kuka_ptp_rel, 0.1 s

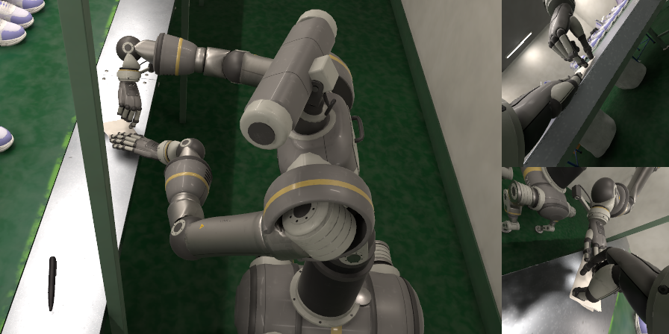R joints 61 52 -27 70 100 -96 -118, 621 -365 820, 27 16 -95, -44 90 3, 14, tips 13 20 105, 17 57 105, 5 36 58, -8 34 51, -18 33 47. L joints 70 -13 -92 73 -17 -69 76, 585 -274 763, 47 -6 -88, -79 41 -45, 24, tips 43 -88 62, 22 -121 81, 3 -129 86, -15 -122 81, -33 -104 71. Torso joints 168. Camera 360 800 1910, -6 -69 -73, -99 -2 11

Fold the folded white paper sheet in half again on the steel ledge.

R: PTP_REL {A1 0.11, A2 0.26, A3 0.19, A4 0.71, A5 0.21, A6 -0.23, A7 0.69}
R: GRIP(11.2)
L: PTP_REL {A1 -0.01, A2 0.05, A3 0.00, A4 0.11, A5 -0.02, A6 -0.06, A7 0.00}
L: GRIP(24.8)
